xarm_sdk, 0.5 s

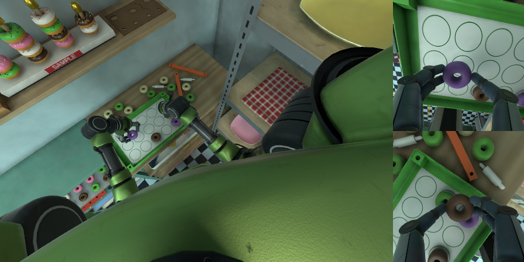R 491 -42 73, 31 -17 -94, -51 -86 -1, 44, tips 0 -30 145, 12 29 146, -12 33 146. L 445 199 67, -1 1 -100, 41 -91 -1, 47, tips 0 31 145, 12 -32 146, -12 -32 146. Base. Camera 82 -20 848, 31 -12 -94, -37 -93 0
right.set_servo_cartesian([491.3, -41.9, 72.6, -179.4, -20.6, -31.0])
right.set_gripper_position(297)
right.move_thumb(0.0, -30.4, 144.8)
right.move_index(11.5, 28.6, 145.9)
right.move_middle(-11.5, 33.1, 146.2)
left.set_servo_cartesian([444.6, 198.5, 67.3, -179.4, 0.5, 24.1])
left.set_gripper_position(314)
left.move_thumb(0.0, 31.5, 145.1)
left.move_index(11.5, -32.4, 146.2)
left.move_middle(-11.5, -32.0, 146.3)
base.move(0.0, 0.0, 0.0)

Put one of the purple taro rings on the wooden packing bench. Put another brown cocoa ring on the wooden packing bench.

right.set_servo_cartesian([488.2, -150.6, 71.7, -179.8, -20.9, -37.3])
right.set_gripper_position(196)
right.move_thumb(0.0, -22.6, 143.2)
right.move_index(11.5, 24.8, 145.3)
right.move_middle(-11.5, 24.7, 144.9)
left.set_servo_cartesian([581.0, 149.0, 67.5, -179.7, 0.4, 30.6])
left.set_gripper_position(213)
left.move_thumb(0.0, 23.7, 142.9)
left.move_index(11.5, -25.6, 145.1)
left.move_middle(-11.5, -25.2, 145.2)
base.move(0.1, -0.2, 0.0)
